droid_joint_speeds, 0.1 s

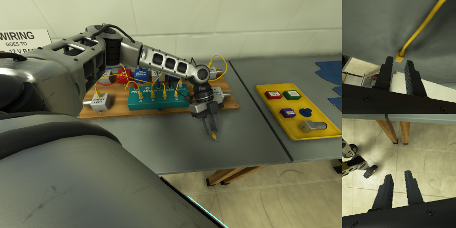R joints 87 93 -75 111 -75 87 143, 363 -395 201, 16 26 -95, 84 -54 0, 21. L joints 78 39 -102 93 123 -56 99, 386 52 28, -31 -60 -74, 89 -46 0, 22. Torso joints 445. Base. Head 35 53. Camera 100 43 450, 49 35 -80, 58 -82 0

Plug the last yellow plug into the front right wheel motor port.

[0.00, 0.00, 0.00, 0.00, 0.00, 0.00, 0.00, 0.81, -0.05, -0.02, -0.01, -0.01, -0.03, 0.05, -0.01, 0.80, 0.000, 0.000, 0.000, 0.00, 0.00, 0.00]
